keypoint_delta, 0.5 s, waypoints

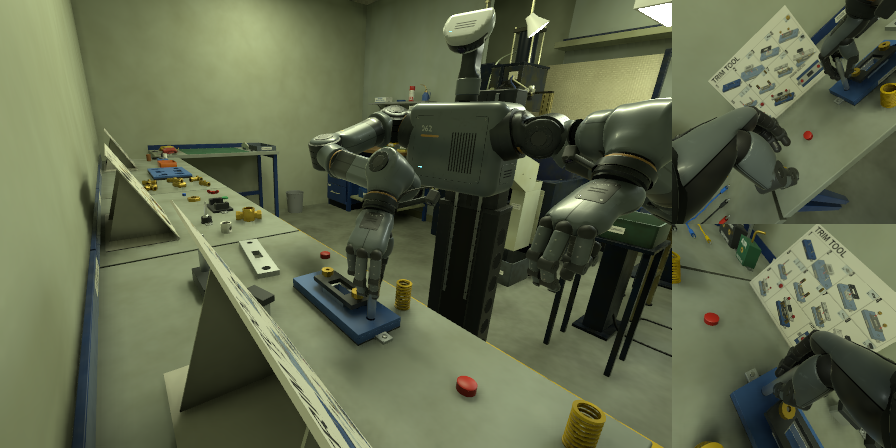R 73 287 522, 1 100 -1, -44 0 -90, 6, tips 17 35 123, 25 58 125, 6 57 124, -14 43 56. L 311 200 410, 1 100 1, 89 -1 46, 34, tips 17 -22 123, 26 -72 124, 6 -73 124, -13 -40 67. Base. Camera 1232, 1 31 95, 100 -2 0

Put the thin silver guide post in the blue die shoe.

R500506500498500494504500505t501516494i499491496m500492496r500500500 L500500500496500498504499503t501500501i500500500m500500500r500500500 B500500500
